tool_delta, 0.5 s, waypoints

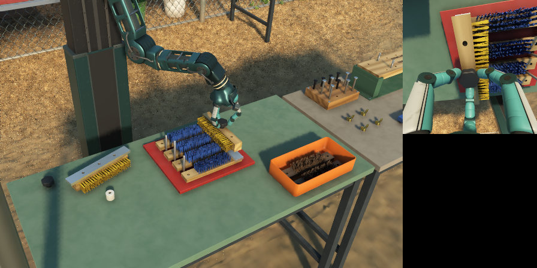R 110 917 1276, 0 100 0, -100 0 10, 35, tips 0 -28 151, 21 12 151, -22 13 151. Base. Camera 1044, 2 61 79, 100 -4 0

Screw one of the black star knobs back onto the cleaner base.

R500498500500500391501t500499500i500499500m500500500 B500500500
